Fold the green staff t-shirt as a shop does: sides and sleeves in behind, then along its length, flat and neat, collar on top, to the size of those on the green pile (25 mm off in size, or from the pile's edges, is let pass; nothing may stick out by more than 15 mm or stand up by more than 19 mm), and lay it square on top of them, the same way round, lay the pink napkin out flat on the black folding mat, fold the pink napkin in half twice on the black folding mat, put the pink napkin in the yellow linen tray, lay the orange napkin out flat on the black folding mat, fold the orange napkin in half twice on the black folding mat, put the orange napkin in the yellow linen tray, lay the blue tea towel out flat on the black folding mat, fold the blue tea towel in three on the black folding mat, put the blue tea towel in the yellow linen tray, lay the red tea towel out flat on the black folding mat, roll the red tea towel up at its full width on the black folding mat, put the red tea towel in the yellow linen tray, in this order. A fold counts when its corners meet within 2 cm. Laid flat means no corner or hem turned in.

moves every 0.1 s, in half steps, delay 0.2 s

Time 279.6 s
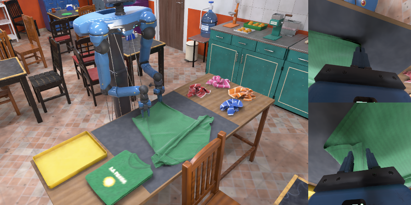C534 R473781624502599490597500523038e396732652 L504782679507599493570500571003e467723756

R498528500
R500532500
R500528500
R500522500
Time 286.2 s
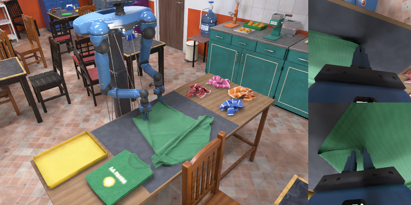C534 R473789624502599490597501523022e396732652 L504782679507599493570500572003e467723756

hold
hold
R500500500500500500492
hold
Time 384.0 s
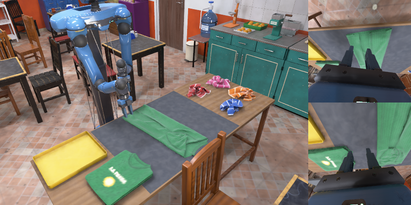C534 R448739572515597482570503572040e390713637 L435743657513594470589502545038e430729743

R494512524500474504500 L512512506500470506500
R492516528500474504504 L514514508500470506500
R491520534500474504500 L518516510500468508500
R491520536498474506500 L520520510500468508500
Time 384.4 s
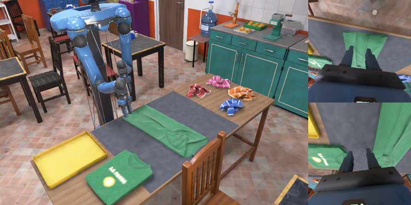C534 R446742576515598484554505584040e388715639 L438745658516595473576506565038e430729743

R489524540498474506500 L522522510500470506500
R487524542500474504500 L524522512500470506500
R487526546500474504500 L522524514500468506500
R485530550500474504500 L524526514500468506500
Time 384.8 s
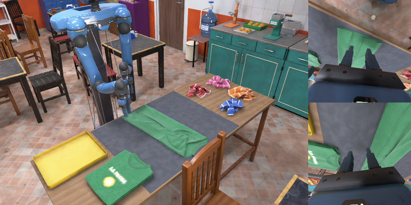C534 R444747584515598486536508593040e384719644 L442750660516596477558509581038e430729745

R485532552500474504500 L526526514500470506500
R485532552500476504500 L526528514500470506507
R485532552500476506500 L528528514500468506500
R485532554500474506500 L528528514500468506500
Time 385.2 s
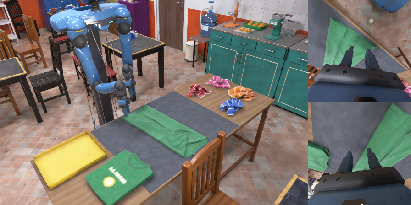C534 R441753595514598489516509598044e379723652 L448756664517597481536512593038e431729748

R485534554500474504500 L528528512500468506500
R485534554498474504500 L528528512500470506500
R483532552498474504500 L528528512500470506500
R483530550500474504500 L526528512500468506500
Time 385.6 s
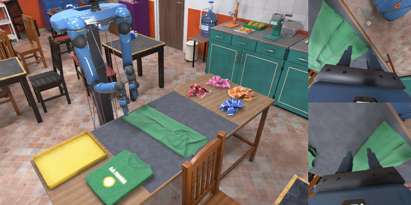C534 R438761607513599491496510599044e373726660 L454762666516598486512513599045e431729750

R483530550500474504500 L526528512500468506500
R485530552500474504500 L524526512498470506500
R485526548500474504500 L522524512498470506500
R485524544500474504500 L522524512500468506500
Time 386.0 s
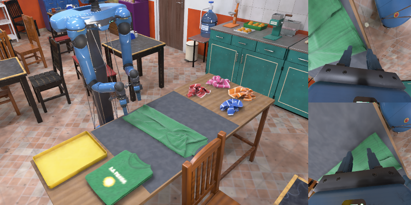C534 R435768618511599492476510596044e365728667 L460769669514598489487513598045e431729750

R487524540500474504500 L520522510500468506500
R489524536500474504500 L518520508500470506500
R491522532500474506500 L516516506500470506500
R494518528500474506500 L514514506500468506500
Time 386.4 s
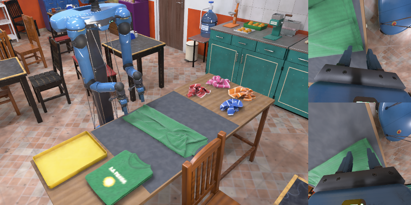C534 R432773628509599494457510590044e360729672 L465774671511599492463512592045e431729750

R492514524500476504500 L512512506500468508500
R492510520500476504500 L508510506500470508500
R496506514498474504500 L504506502500470506500
R498504508498476504500 L504504502500472504500
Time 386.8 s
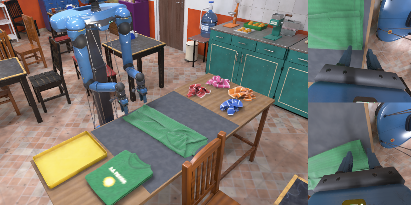C534 R430777634506600495440508579044e356729674 L467777673507600494442509581045e431729749

R500502504500486502500 L502502502500484504500
L500500500
R500500500 L500498500500500500500
hold
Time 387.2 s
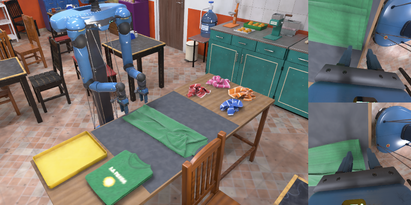C534 R430778636505600495429507570044e356729674 L468778673505600495429507570045e432729748

R500504500500500500503 L498504500500500500503
R502524500 L498526494
R504540498 L498544490
R502540498 L498542492
